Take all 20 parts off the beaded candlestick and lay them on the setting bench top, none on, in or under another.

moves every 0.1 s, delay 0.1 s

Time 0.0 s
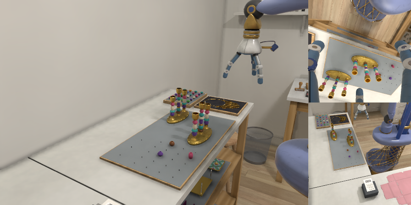C519 R592557496500600500434500425142t500418647i571541647m429541647e656487446

hold
B501503501
B503510504
B505520507
B507530511
B509539514
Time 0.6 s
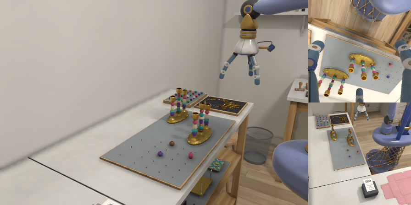C519 R586557492500600500435500424142t500418647i571541647m429541647e652487444

B511547517
B513552519
B514556521
B514559522
B514559522
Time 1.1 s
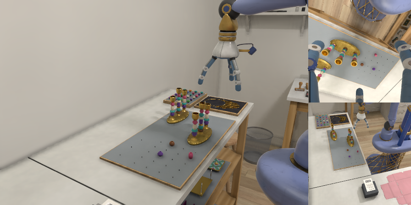C519 R559557469500600500440500420142t500418647i571541647m429541647e630487427

B513556520
B513553519
B512548517
B510540515
B507531512
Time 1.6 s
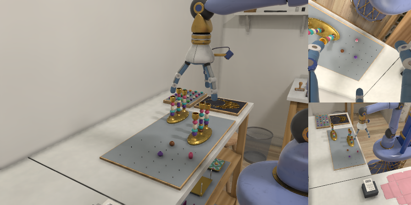C519 R533557444500600500446500416142t500418647i571541647m429541647e607487407

B505522508
B503512504
hold
hold
hold
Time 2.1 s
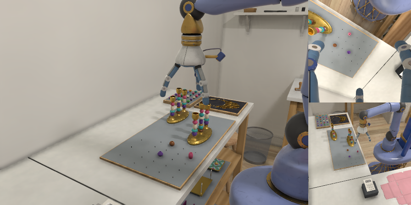C519 R527557437500600500448500415142t500418647i571541647m429541647e599487399

hold
hold
hold
R501501503500501500500t500505500i496498500m504498500
R503502507500502500500t500508500i493496500m507496500
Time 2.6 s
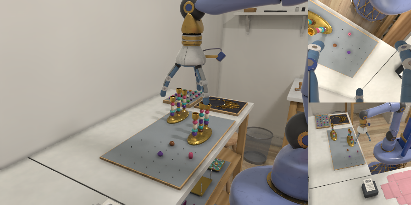C519 R527557437500600500448500415142t500418647i571541647m429541647e599487399

R505504513500503500500t500511500i490494500m510494500
R507506519500505500500t500501501i497499501m503499501
R509508524500506500500t500504501i494496502m506496502
R511509528500507500500t500500499i498499499m502499499
R512510532500508500500t500507499i493496499m507496499
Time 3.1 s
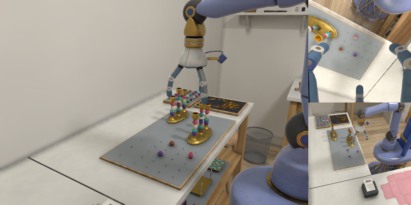C519 R530560446500600500441500419126t500428648i561535648m439535648e598487401

R513511536501510500500t500509499i494496498m506496498
R513512538501510500500t500510499i491495499m509495499
R514512539501510500500t500508500i490495500m510495500
R515513539501510500500t500507500i489494500m511494500
R516513539501511500500t500506500i489494500m511494500
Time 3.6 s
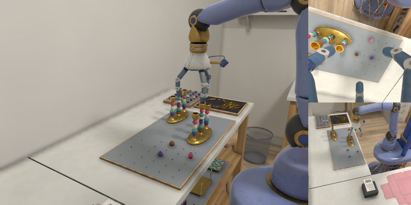C519 R537566466500600500427500431099t500440646i548528647m452528647e592488407

R515512538501510500500t500507500i490494500m510494500
R514511536500509500500t500507500i490494500m510494500
R513510534501509500500t500508500i490494500m510494500
R511510531501508500500t500509500i490494500m510494500
R509508525501507500500t500512500i496497500m504497500
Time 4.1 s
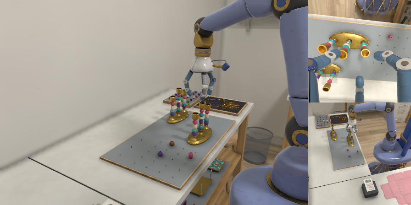C519 R545573486500600500416500445068t500452646i533519647m467519647e586491417

R508507521501506500500t500512500i496497500m504497500
R506505515501504500500t500512500i497498500m503498500
R504503509500502500500t500501500i495497499m505497499
R501501504t500504499i491495498m509495498
R500500501t500501500i499500500m501500500
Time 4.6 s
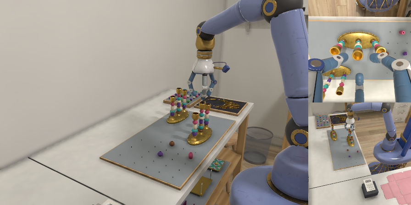C519 R548576495500600500412500452048t500465647i526515646m474515646e583493424

Rt500505499i498499499m502499499
Rt500502500i504502501m496502501
Ri503502501m497502501
Rt500500501
hold
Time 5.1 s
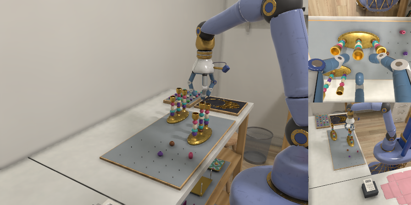C519 R548576495500600500412500452045t500469646i526515647m474515647e583493424

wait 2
R500503500
R500507500
R501512501
R501516501
R502518501500501500500
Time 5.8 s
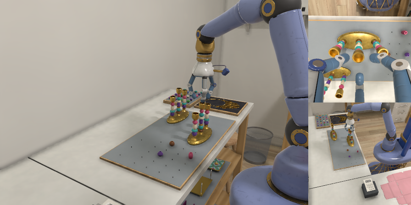C519 R548579495500600500412500452046t500469647i527515647m473515647e582494425

R501517501
R501513501
R501509501
hold
hold
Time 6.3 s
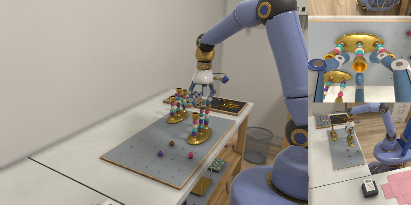C519 R548587496500600500412500453046t500469647i527515647m473515647e581495427

R500500499
Rt500506500i496497500m504497500
R500500500
Rt500506500i495497500m505497500
Rt500506500i495498500m505498500
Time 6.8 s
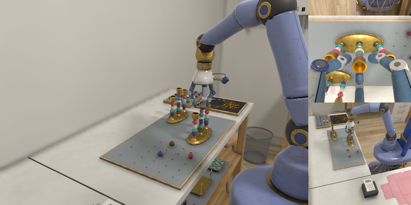C519 R548587495500600500412500453037t500474647i523513647m477513647e581495427

Rt500506500i495498500m505498500
Rt500506500i495497500m505497500
Rt500501500i495497500m505497500
Ri500499500m505497500
Rm505497500
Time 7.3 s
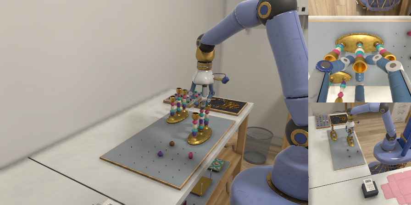C519 R549587495500600500412500453026t500479648i518511647m483510647e581495427

Rt500506498i495497498m503498498
Rt500509497i490495496m506496496
Rt500509497i489494496m507496496
Rm507496496
Ri491494496
R500499500
R500497500
R500495500
R500493500t500509496i490494495m508495496
R500491500i489493494m509495495
R500492500t500511496i488493494m511494495
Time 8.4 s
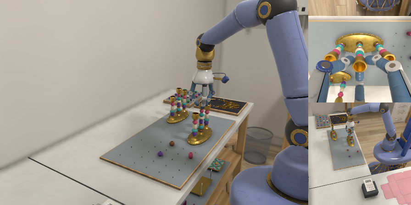C519 R549586495500600500412500453024t500480647i518510647m484509646e581495426

R500494500i487493494
Rt500510495
Rt500510495m511494494
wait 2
R501499500
R501501499t500507497i490494495m509495495
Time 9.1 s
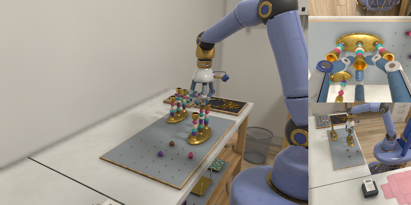C519 R549585496500600500412500453023t500481647i518510647m484509647e581495426

Rt500502499i497498499m503498499
Rt500499500i501500500m499500500
Rt500499500i501501500m499501500
Rt500498500i502501500m498501500
Rt500498500i502501500m498501500
Rt500495500i504502500m495503500
Rt500496500m496502500
Rt500498499i502501499
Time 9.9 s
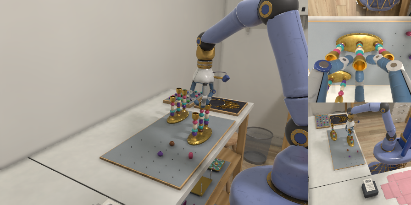C519 R549585495500600500412500453031t500476647i521512648m480511647e581495426

hold
R500501500i500500499
R500502500m500500499
R500504500
R500504500
